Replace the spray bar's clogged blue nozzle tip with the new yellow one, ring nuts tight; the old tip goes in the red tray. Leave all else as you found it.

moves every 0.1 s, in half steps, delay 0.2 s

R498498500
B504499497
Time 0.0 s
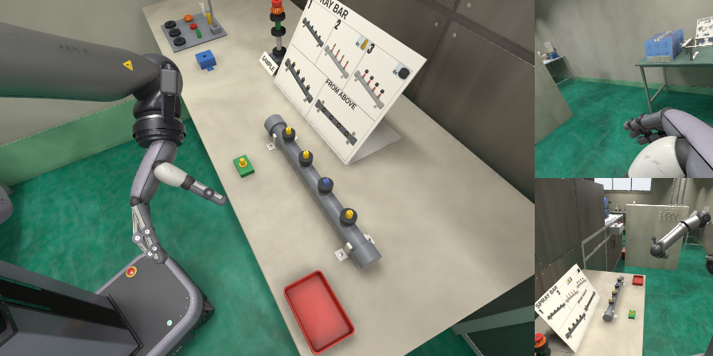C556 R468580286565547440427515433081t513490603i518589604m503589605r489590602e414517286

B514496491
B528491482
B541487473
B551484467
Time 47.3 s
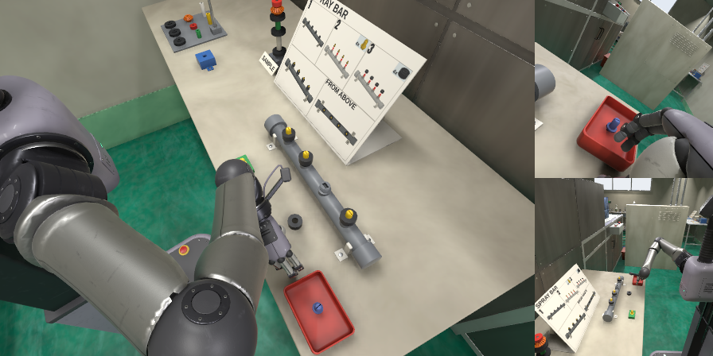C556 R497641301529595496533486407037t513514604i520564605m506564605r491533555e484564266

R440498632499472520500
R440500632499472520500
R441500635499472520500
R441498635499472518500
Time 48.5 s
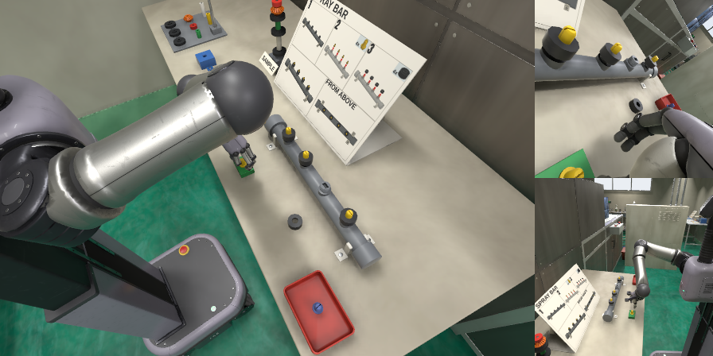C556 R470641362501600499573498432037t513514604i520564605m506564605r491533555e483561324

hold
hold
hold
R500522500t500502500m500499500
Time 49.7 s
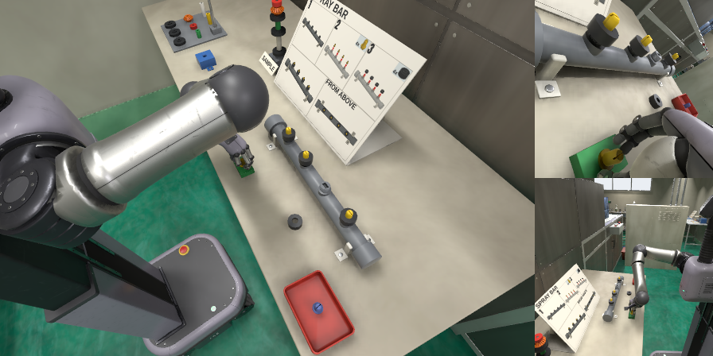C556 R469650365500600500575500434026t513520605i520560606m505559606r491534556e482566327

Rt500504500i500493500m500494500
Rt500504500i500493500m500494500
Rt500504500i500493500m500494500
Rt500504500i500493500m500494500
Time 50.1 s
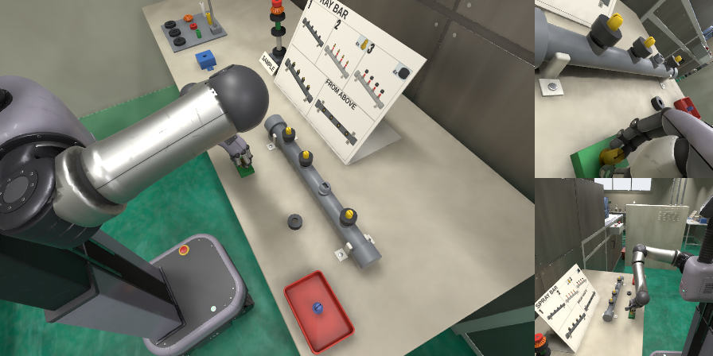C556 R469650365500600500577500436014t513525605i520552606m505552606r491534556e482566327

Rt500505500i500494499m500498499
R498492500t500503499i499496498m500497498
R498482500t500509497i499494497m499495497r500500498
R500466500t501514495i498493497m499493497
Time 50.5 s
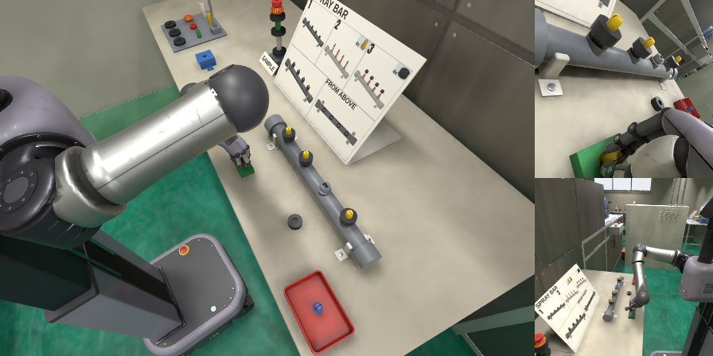C556 R469650365500600500577500436008t513527605i520547606m506549605r491534556e482566327

R500452500t502515494i498493497r500500497
R516440490i498492497m500493497
R544436474500498500500r500500498
R575436457t501513496r500500498
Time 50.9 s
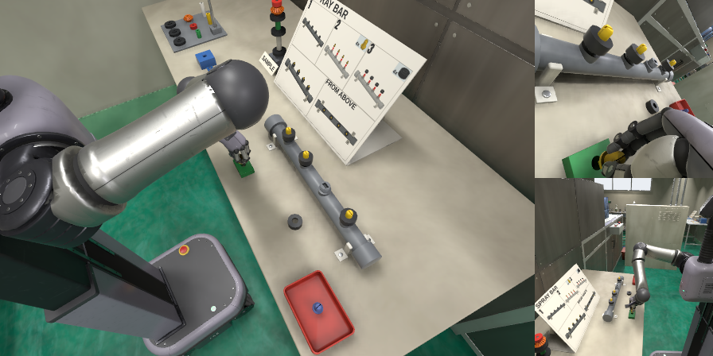C556 R470643365500600500577500436006t513529604i520547606m505548605r491534553e483562325

R596442442500498500500r500500498
R607448435500498500500e519468386
R611450434t501514495r500501498e513476387
R611452434500496500500e507484388
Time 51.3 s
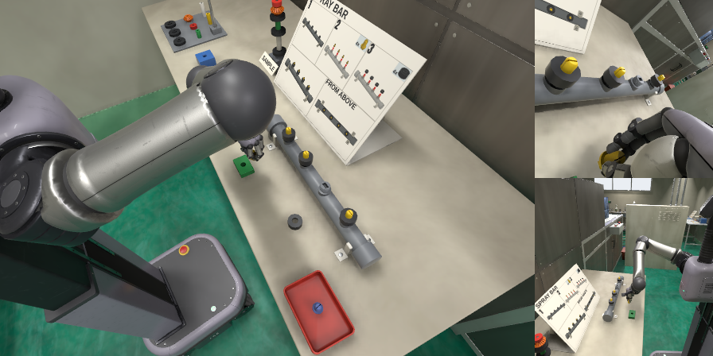C556 R484634357500600500578500437006t513529604i520547605m505548605r491534550e486555310

R611452434e500486393
R613460434r500501498e497494400
R615470432498498498500e495502412
R609482435498498498500
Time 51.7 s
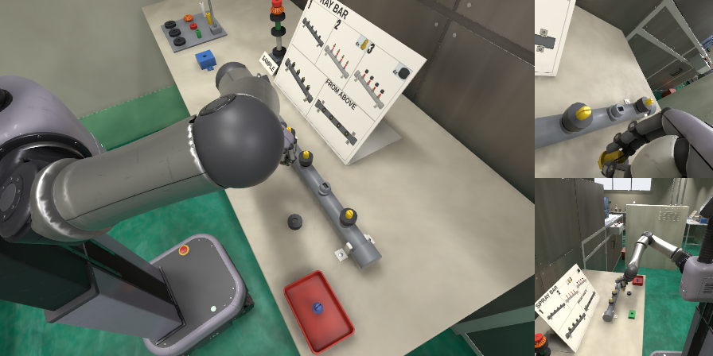C556 R502626346499600501579501438006t513529604i520547606m505548605r491535548e487552292

R596490442
R571496458
R540498476
hold
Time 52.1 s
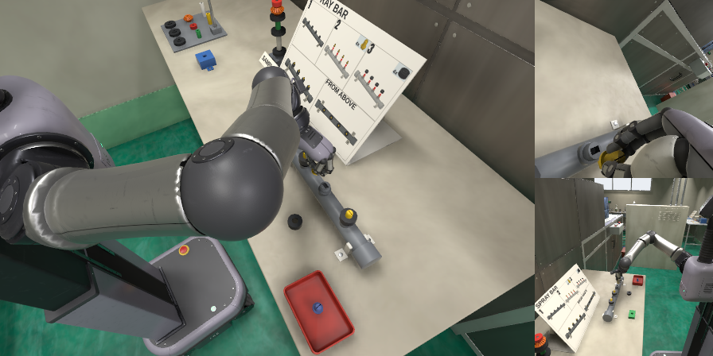C556 R518624336500600500579500439006t513529604i520547606m505548605r491536547e486554281

R502498498
hold
hold
R500520502500498500500
R500538502500496500500
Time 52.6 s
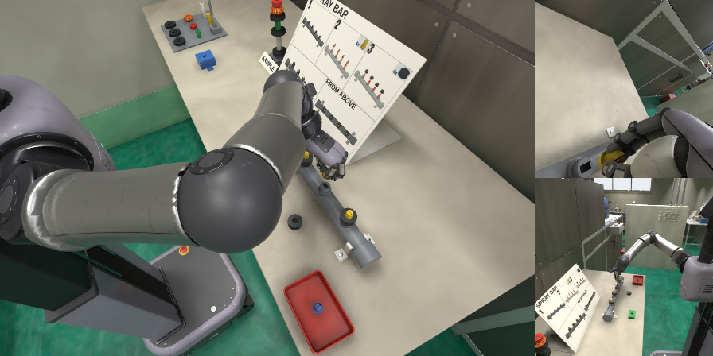C556 R521624335500600500579500439006t513529604i520547606m505548605r491536547e486554280

R498548502
R498542502
R498528502
R498518502
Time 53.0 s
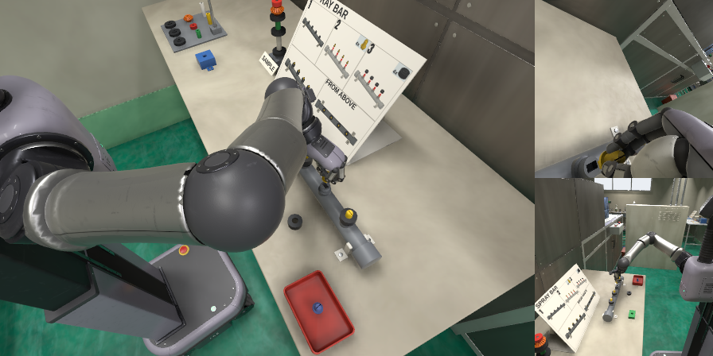C556 R521630335500600500580500440006t513529604i520547606m505548605r491536547e487556282

R498512500
R498510500
hold
hold
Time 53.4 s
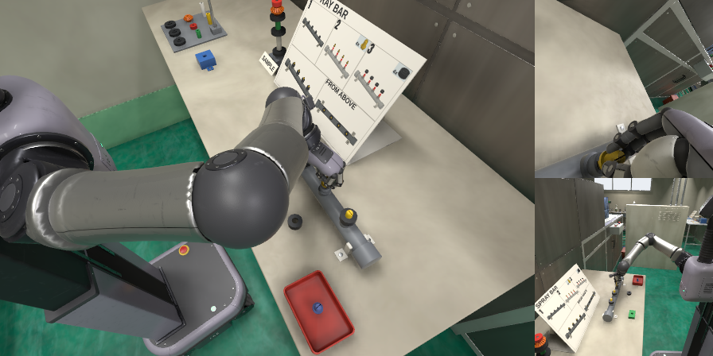C556 R521633335500600500580500441006t513529604i520547606m505548605r491536547e487557282

hold
hold
R498502502
R498506502500498500500t500510497i498494498m500495498r500501500
R498506502500496500500t500504499i499498499m500498499r500501500
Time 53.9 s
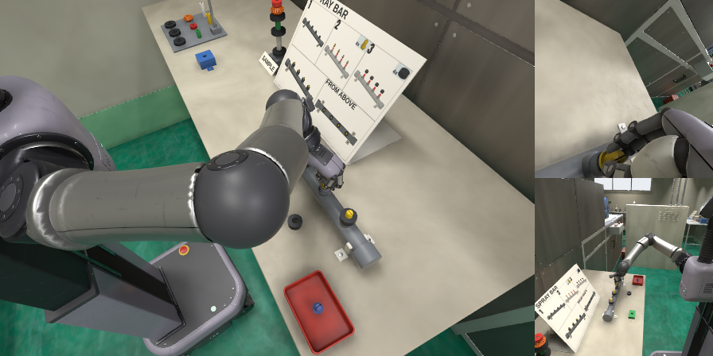C556 R521634335500600500580500441006t513529604i520547606m505548605r491536547e487557282

Rt500499500i500501500m500501500r500499500
R498502500500496500500t500498500i500502500m500502500r500499500
Rt500497500i500503500m500503500
Rt500496500i500504500m500504500
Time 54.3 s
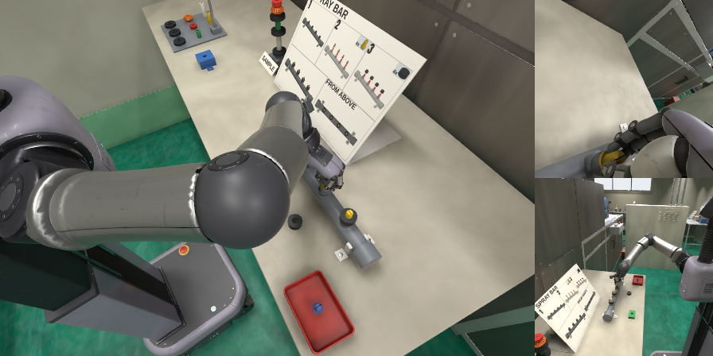C556 R521635335500600500582500442009t513527604i520549606m505549605r491535547e487558282

Rt500489500i500512500m500514500r500499504
R498498502t500492500m500516500
Rm500511500r500499505
Rm500502500r500499505
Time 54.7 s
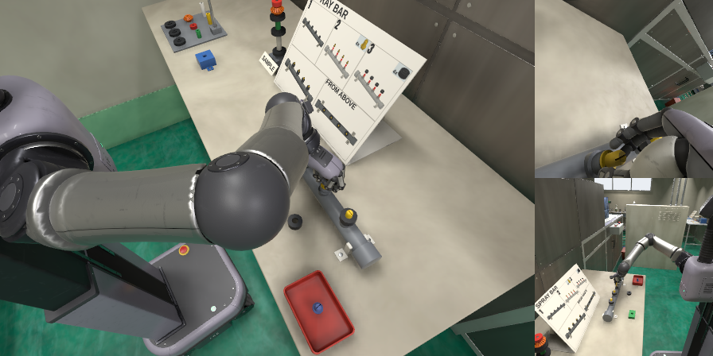C556 R521635335500600500582500443029t513518604i520559606m505561605r491534550e487558282

R498490502m500498500
R498468500m500497500r500500502
R494448497500496500500t500494500i500506499m500504500
R485448490500484500500t500490500i500509499m500509500
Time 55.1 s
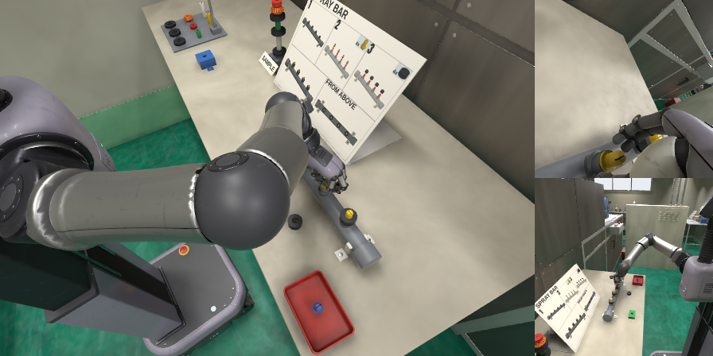C556 R521634335500600500582500443032t513517604i520562606m505562605r491533555e487557282

R474464484500470500500i500508500
R467482477500460500500t500495500
R461492474500456500500e479514426
R461498474500454500500
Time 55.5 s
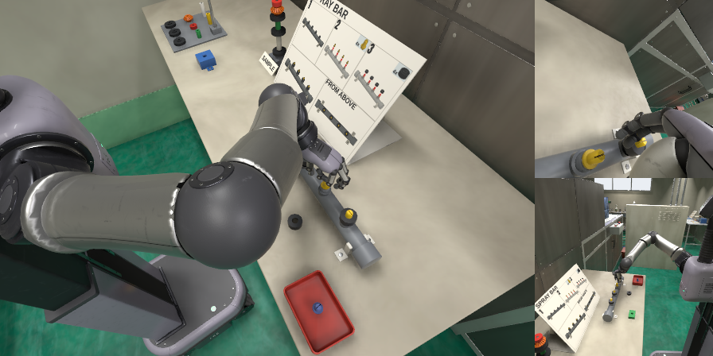C556 R518627333500600500589500454050t513508604i520571605m505571605r491534555e485555275

R461502474500454500500
R463508476500452500500
R465514479500452500500
R468520481500452500500
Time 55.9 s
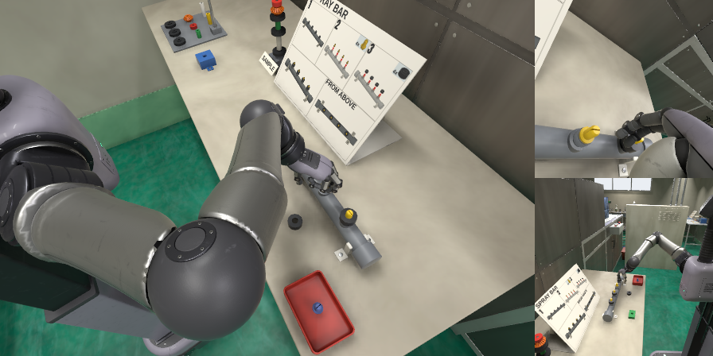C556 R512628328500600500598500478051t513507604i520571605m505571605r491534555e481559262

R474524484500452500500
R476530486500454500500
R479536489500454500500
R479540489500454500500
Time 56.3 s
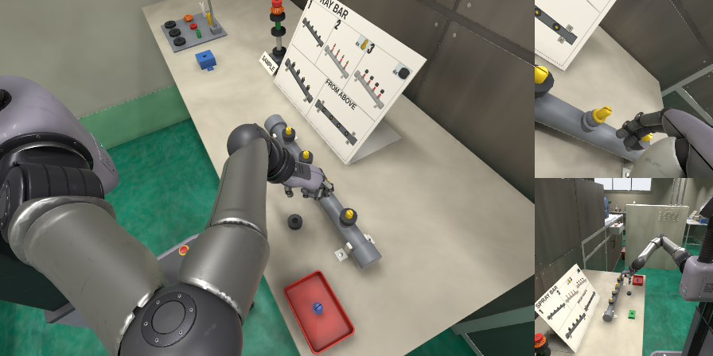C556 R508631325500600500600500505051t513507604i520571605m505571605r491534555e475565252

R481542489500452500500
R482542487500452500500
R484542487500452500500
R481542489500454498500
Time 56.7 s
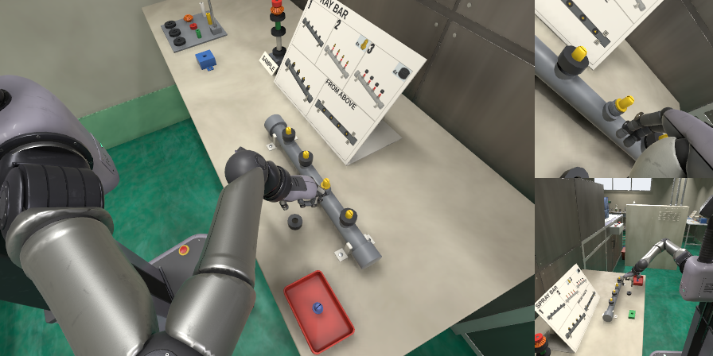C556 R505638323500600500595500531051t513507604i520571605m505571605r491534555e469574244

R483536491502458498500
R489526494502472498500
R494512497500484500500
hold
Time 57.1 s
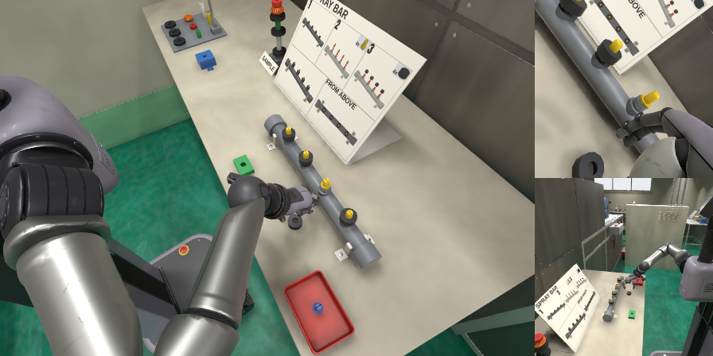C556 R502644321501600501585499553051t513507604i520571605m505571605r491534555e462583238

hold
hold
R500524500500506502500t500502500i500499500m500498500
R498546500500508502500t500505500
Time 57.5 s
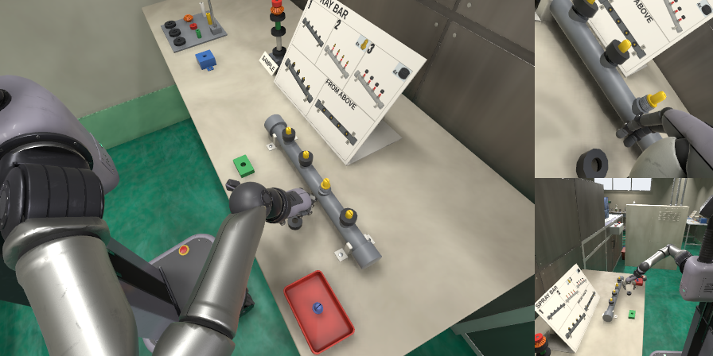C556 R502645321500600500583500555051t513507604i520571605m505571605r491534555e461583238

R498558500500508502500t500509500i499496500m500496500r500500499
R498552502t500504500i500496500m500496500r500500501
R498534502500500500500t500504500i500495500m500495500r500500501
R498518502500496500500t500504500i500495500m500495500
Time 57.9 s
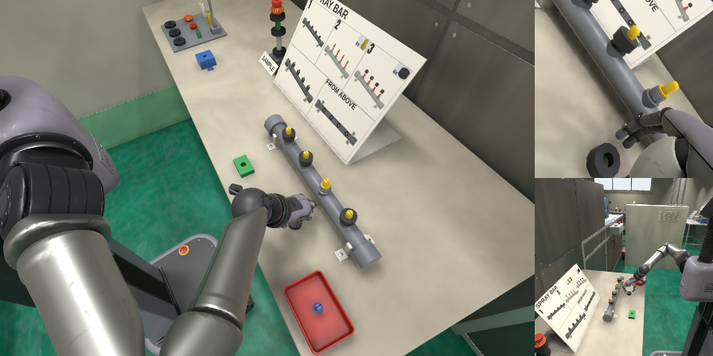C556 R502653321499600500586501552041t513514604i520568606m505568605r491534555e466579241

R500506502500494500500i500495500m500495500
R500502502500494500500t500503500i500494500m500495500
Rt500504500i500494500m500495500
Rt500499500i500494500m500501500
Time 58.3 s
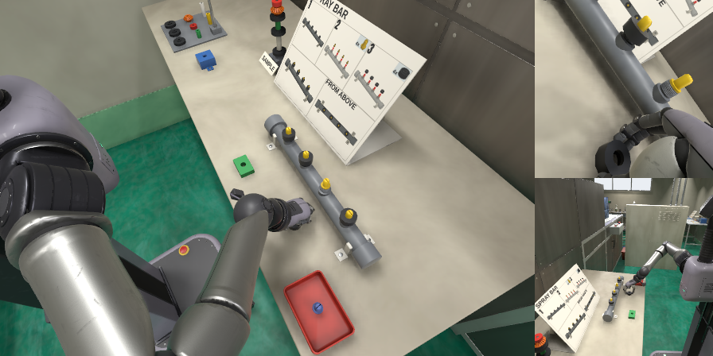C556 R502655321499600500584501554032t513517604i520562606m505562605r491534556e467578242

R498498502500498500500t500504499i500498499m500499499r500500499
Rt501513497i499495498m500495498r500500498
Rt502522494i499492497m500491497r500500497
Rt502521494i499490497m499490497
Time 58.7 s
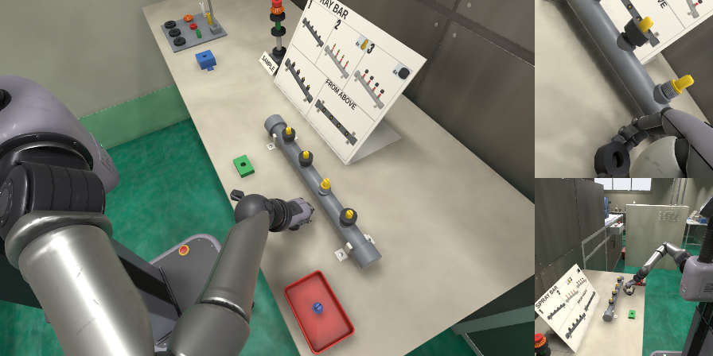C556 R502655321499600500584501555030t513518604i520559605m505560605r491534555e467578242

R500500502i498489497r500500498
R500486502r500500498
R500464502r500500498
R500432502r500500498
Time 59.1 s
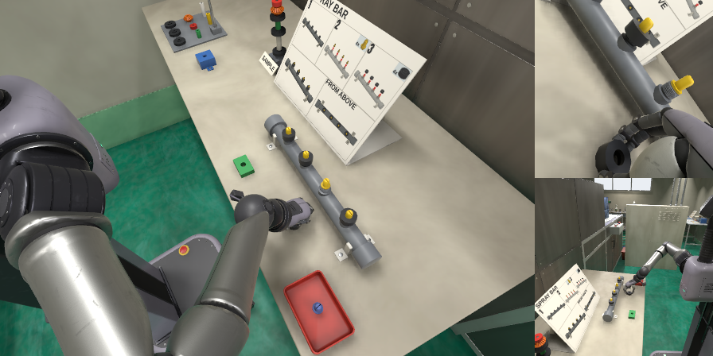C556 R502655321499600500583501555027t513519604i520560605m504559604r491534552e467578241

R502404502
R511388510r500501498
R529384523
R552398542
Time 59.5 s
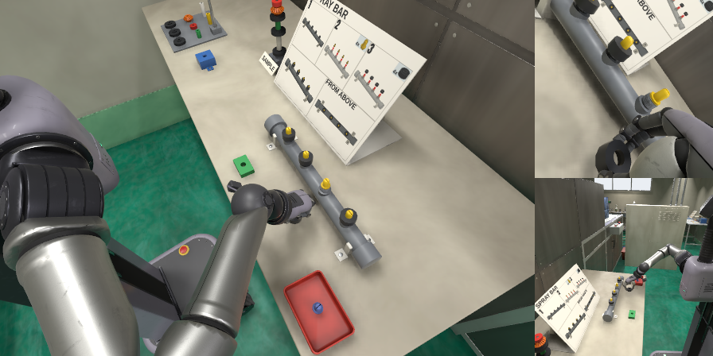C556 R503642321499600500584500555027t513519604i520560605m504559604r491534550e461584237

R574418558r500501498
R583444565
R579464565
R561482552
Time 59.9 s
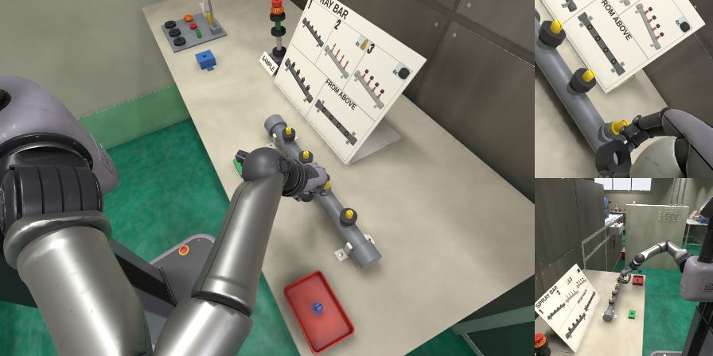C556 R513627328499600500583501555027t513520604i520560605m504559604r491535547e470570245

R536490532e525472538
hold
hold
hold
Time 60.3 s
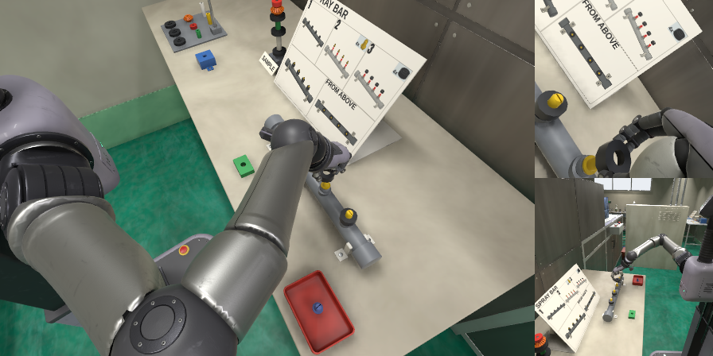C556 R521625335499600500583501555027t513520604i520560605m504559604r491535547e476562253

hold
R498516502
R498534502
R498542502
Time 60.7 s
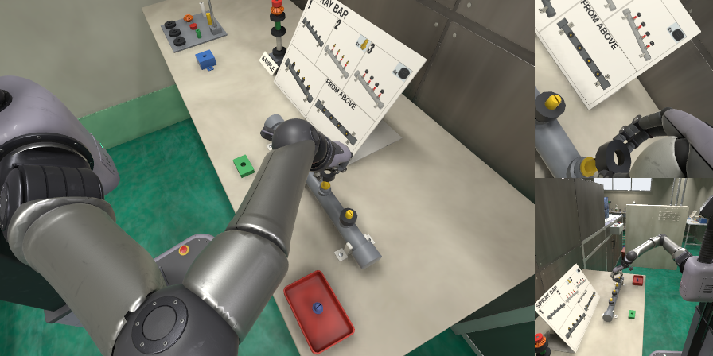C556 R521626335499600500583501555027t513520604i520560605m504559604r491535547e476563253

R498536502
R500526502
R500518500
R500512500t501519495r500501500
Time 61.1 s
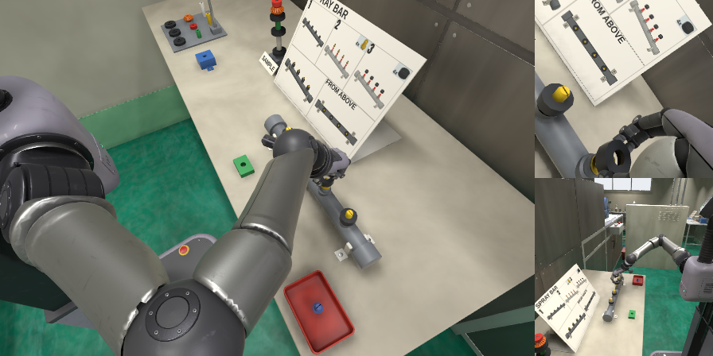C556 R521632335499600500583501555027t513520604i520560605m504559604r491535547e477563255

R498510500
hold
hold
hold
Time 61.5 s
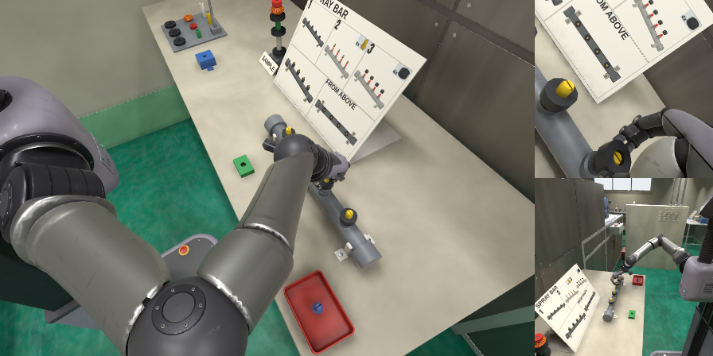C556 R521634335499600500583501555027t512519604i519559605m504559604r491536547e478564255

hold
R498504502t502525492i499486497m501488496
R498510502t502526491
R498514502500500498500t503527490i498485496m500487495
R500512502500504498500t503527491
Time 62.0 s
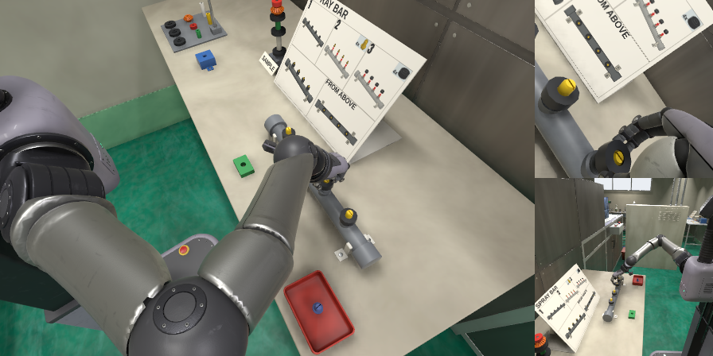C556 R521635335499600500583501555027t511520604i520559605m505559605r491536547e478564255

R500510502500514498500
R498506502500532498500
R498504502498570500500
R500504502500606500500
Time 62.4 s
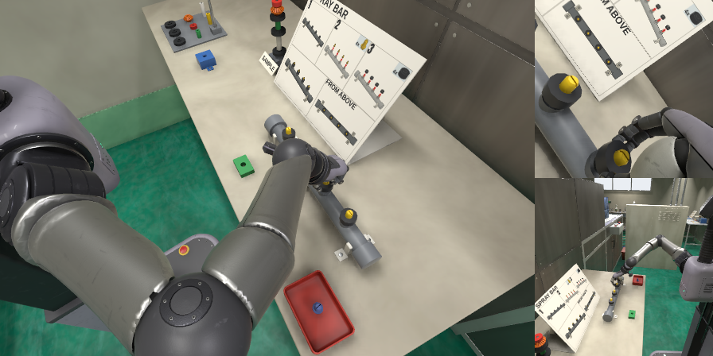C556 R521636335500600500587500549027t510520604i520559605m505559604r491536547e479564257

R500504502500634500500t505527491e545476602
R500502500500646498500
R498502500500650498500
R498502502498650498500
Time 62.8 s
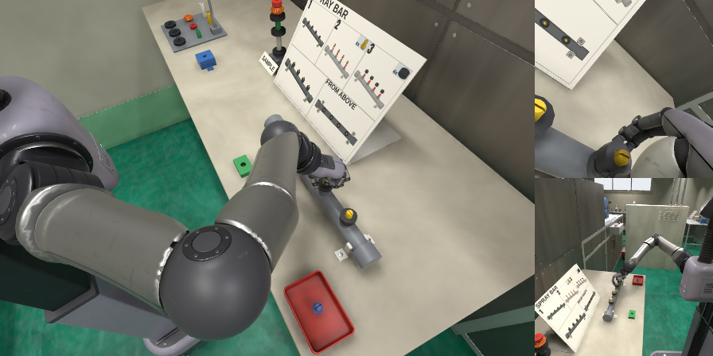C556 R521636335500600501599500487027t510519604i520558605m505559604r491536547e485560270

R498502502498652500500t506528490m500487496
R498502502498652500500
R498502502500652500500
R498502502500650500500
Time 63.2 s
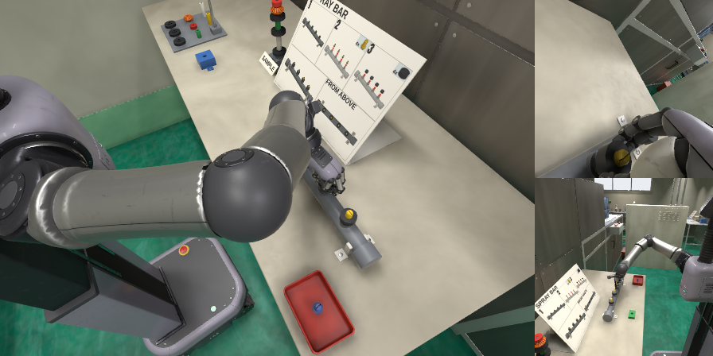C556 R521636335500600500557500418027t511519604i520558605m505559605r491536547e489561289

R498502502500650500500
R498502502500650500500e503532547
R498502502500650500500
R500502502500650500500t507528490
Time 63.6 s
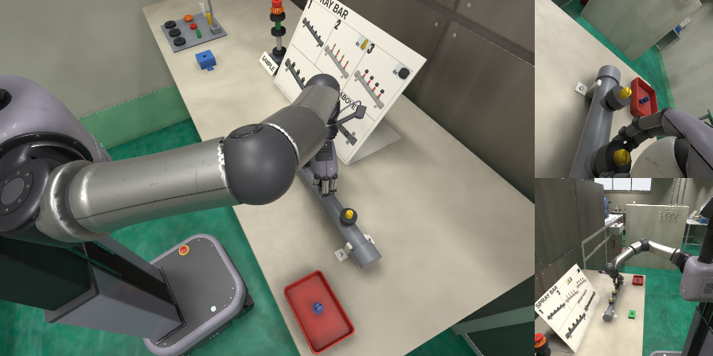C556 R521636335501600500477500403026t511519604i520558605m505559605r491536547e490566299

R500502502500650500500
R500502502502650500500
R500502502502652500500
R500502500502652500500e502516417
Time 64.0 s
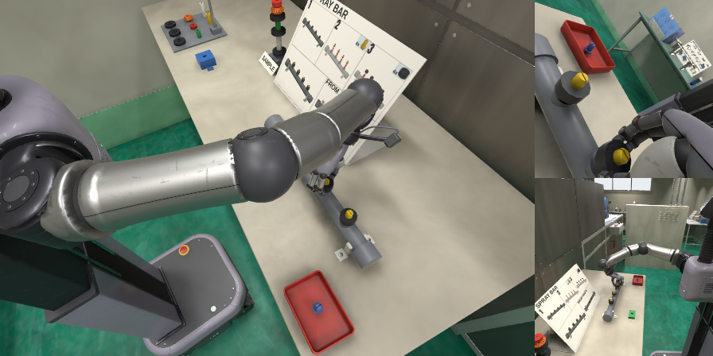C556 R521636335501600500413501451026t512520604i520559605m505558605r491536547e491571300

R500502500500652500500
R500502500500652500500
R500502500502652500500
R498502500502652500500
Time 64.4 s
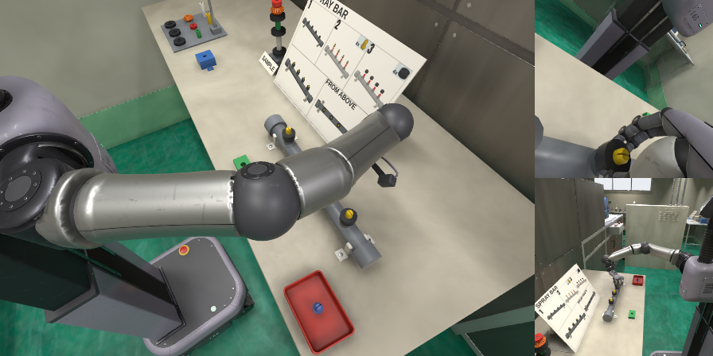C556 R521636335501600499405502532026t513520604i520559605m505558605r491536547e490572285

R498500498502652500500
R498500500504644501500t503521494i499488497m500491497
R498500500504606501500t501507499i499496499m500497499
R496500501504564501500t500499500i500501500m500501500
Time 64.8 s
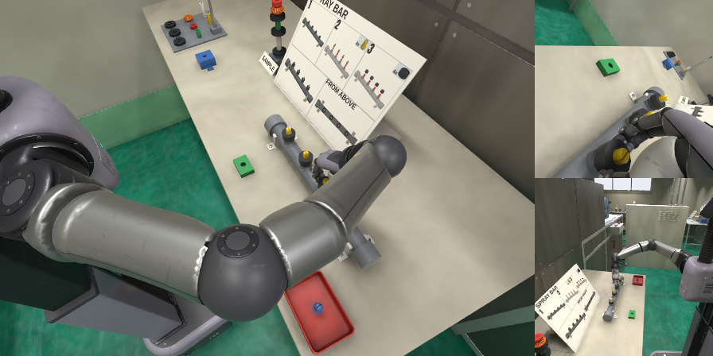C556 R521637335501600498460502592026t513520604i520559605m505558605r491536547e484570265

Rt500498500i500502500m500502500
R498500502t501497500i500503500m500503500
Rt501496500i500504500m500504500
Rt501492500i500506500m500507500r500499504
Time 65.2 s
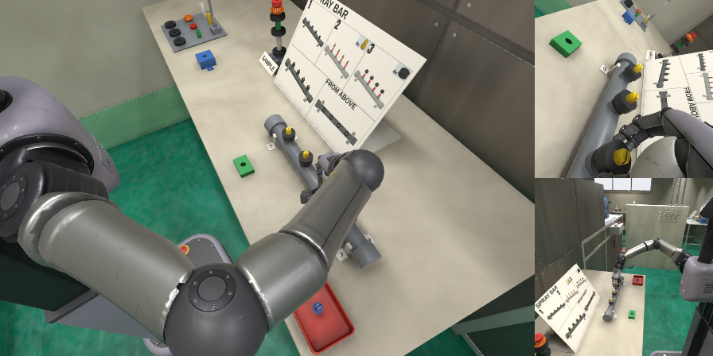C556 R521637335501600500487500599032t512517604i520562605m505561605r491536547e481569259

Rt500494500
Rt500497500m501503500r500499504
R498500502500474500500r500499504
R498500500500430500500r500499504
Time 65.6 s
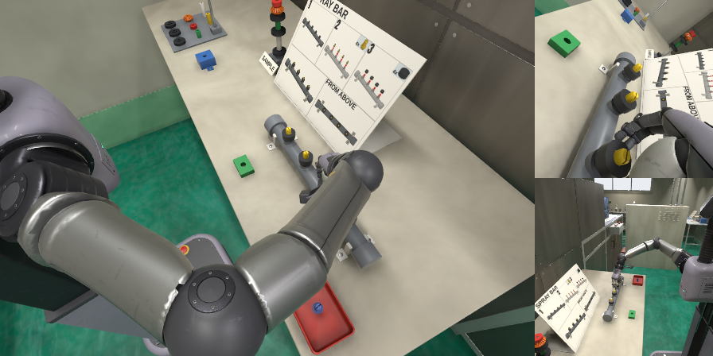C556 R521637335501600500487500599044t513510604i520567605m505567605r491535551e481569259

R498500502500388500500t500501500r500499503
R499498504500364502500
R499498506500354502500
R497498506500352502500
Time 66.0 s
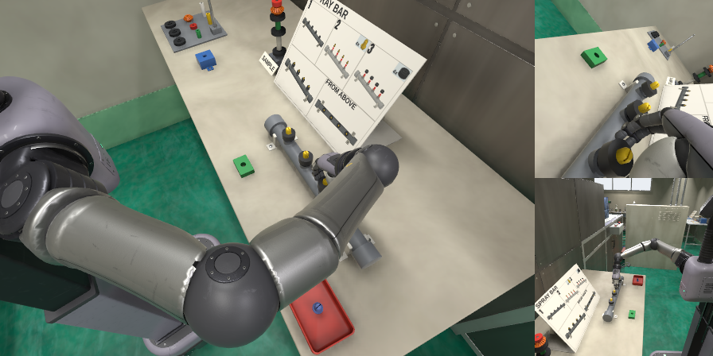C556 R521637334501600499442501582044t513511604i520567605m506567605r491534555e486570269

R495498503500350502500
R496498501500350500500
R498496502500350500500
R498496502498352500500
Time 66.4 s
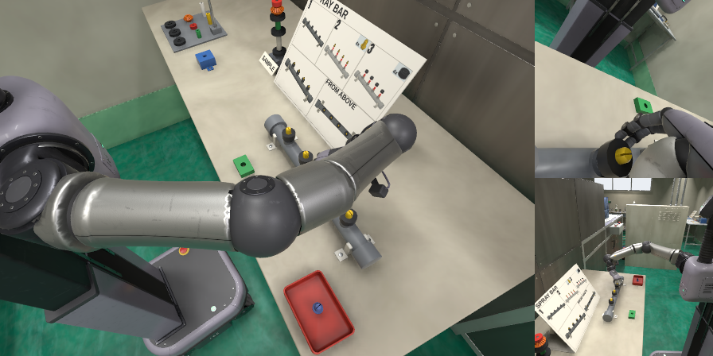C556 R521637335501600500401501512044t513511604i520567605m506567605r491534555e491572290

R498496502496352499500
R498496500496350499500
R498498500498350500500e493458517
R500496500498350500500
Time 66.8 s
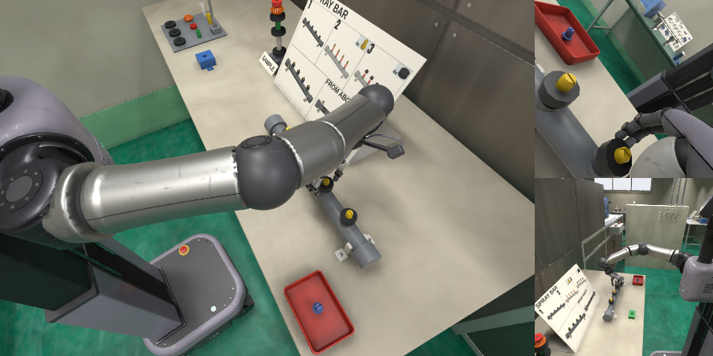C556 R521637335500600501424501435044t513511604i520567605m506567605r491534555e491570301

R498498500498352500500
R498498500498352500500
R496498499498352500500
R496496499500352500500
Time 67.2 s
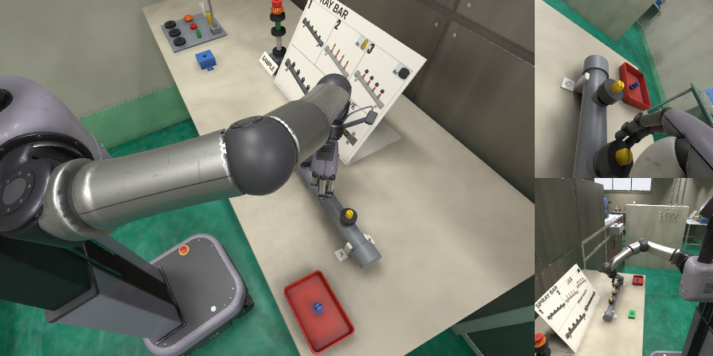C556 R521637335500600500498500400044t513511604i520567605m506567605r491534555e490563299

R496496501500352500500
R496498501500352500500
R496498501498352500500
R496498501498352500500e472500378
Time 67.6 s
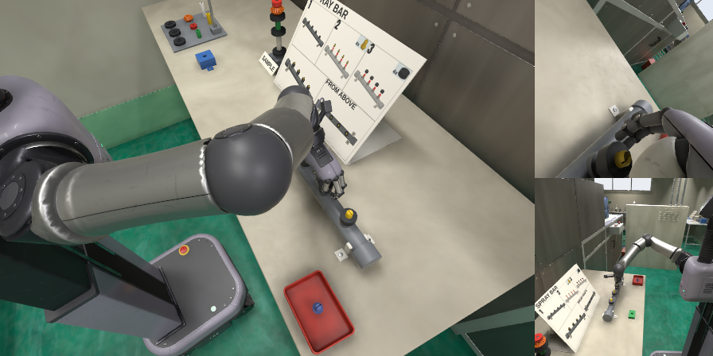C556 R521637335500600500573500431044t513511604i520567605m506567605r491534555e488556287

R496498501498352500500t500505500i500495500m500495500
R496498501500352500500
R496496501500374498500t500505500i500495500m500495500
R496496501500416498500t500504500i500495500m500495500
